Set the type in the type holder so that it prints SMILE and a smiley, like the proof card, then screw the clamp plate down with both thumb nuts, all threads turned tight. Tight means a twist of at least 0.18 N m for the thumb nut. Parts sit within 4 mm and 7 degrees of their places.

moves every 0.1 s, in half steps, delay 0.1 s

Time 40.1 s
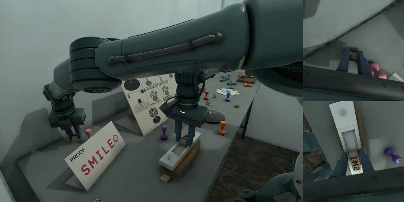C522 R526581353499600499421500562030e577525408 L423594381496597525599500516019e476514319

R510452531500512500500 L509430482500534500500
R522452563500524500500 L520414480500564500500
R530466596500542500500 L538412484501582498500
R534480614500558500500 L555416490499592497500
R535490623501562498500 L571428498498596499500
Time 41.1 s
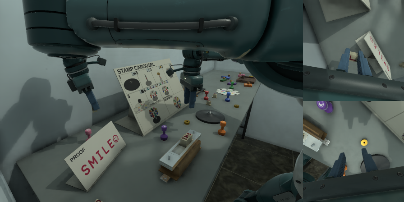C522 R540569403500600500484500599040e604519436 L453560378524597508532500405019e473498307

R534502620501544498500e567500526 L620482509501594498500e504484518
R534502620503544499500 L616484501499594497500
R535502621502544501500 L619482489498594499500
R535500621502546501500 L621480477500594500500
R534500618500546500500 L619482459501590498500
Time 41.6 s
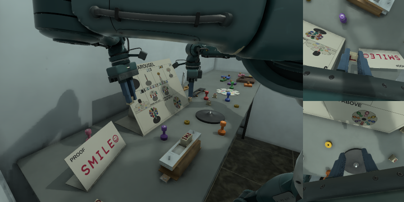C522 R549570436500600500527500596040e623518443 L485554378521597486446499416019e473493311

R531500621500548500500 L615484445499590497500
R531502621501554498500 L608488436498590499500e502484505
R532508620503558499500 L602494434498592499500e501488509
R529514608502548501500 L589510436499592497500e504498518
R525520592502534501500 L572530441499594497500e506504525
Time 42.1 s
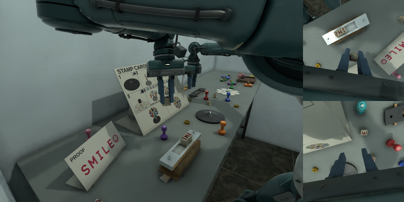C522 R559571469500600500569500572040e629516445 L515551362502597475401499487019e474490312

R515524559502520501500 L550554450498592499500e504520529
R504526525502510501500 L529570459498584499500e499534521
R500526506 L513568471501564498500e500536511
R498520499 L500554483501542498500e499526502
R499512497 L495538490500522500500
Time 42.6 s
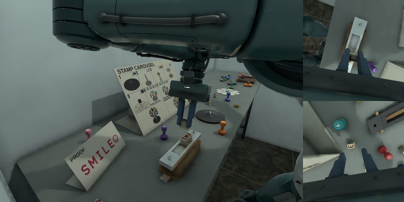C522 R562577480500600500579500562040e628518444 L524567351485597479418500557019e475495318

L496526494
L497520497
L497518497
L497510497
hold
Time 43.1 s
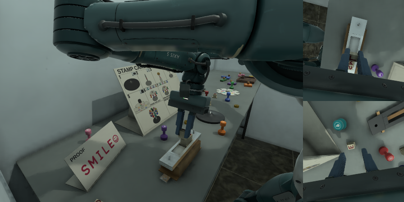C522 R561578479500600500578500562040e628518444 L523573350483596480422500562019e474499317

hold
hold
L498502495
L493506491
L494512494
L499516497
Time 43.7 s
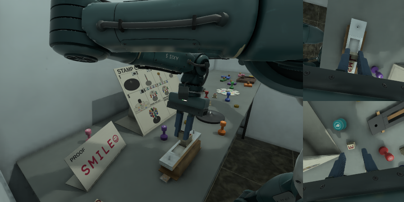C522 R561578479500600500578500562040e628518444 L522574349483597480422500562019e474500316

L500516500
L500516500
L500512500
L500510500
L500508500
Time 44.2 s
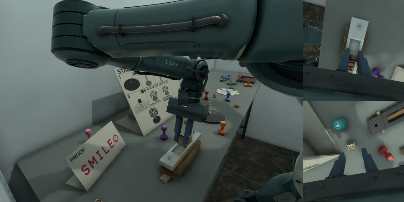C522 R561578479500600500578500562040e628518444 L522578349483597480422500562019e474502316

L500510500
L500510500
L500508500
L501508503
L503508503
